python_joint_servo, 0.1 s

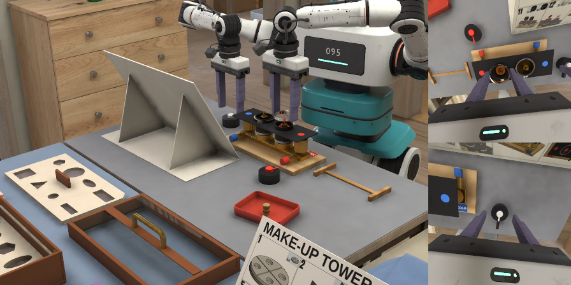R joints 119 60 -100 125 111 -95 78, 346 -241 61, 0 0 -100, -23 -97 0, 76. L joints 130 9 -112 81 131 -85 48, 447 16 129, 0 0 -100, -23 -97 0, 59. Torso joints 205. Base. Camera 1863 887 791, -72 -57 -41, -61 79 -3
right.servo_j([2.081, 1.056, -1.749, 2.184, 1.931, -1.650, 1.353])
right.gripper.move(0.076)
left.servo_j([2.262, 0.164, -1.949, 1.413, 2.280, -1.486, 0.846])
left.gripper.move(0.059)
torso.move(0.205)
base.move(0.000, 0.000, 0.000)

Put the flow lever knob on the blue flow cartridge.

left.servo_j([2.242, 0.164, -1.952, 1.435, 2.266, -1.457, 0.863])
left.gripper.move(0.049)
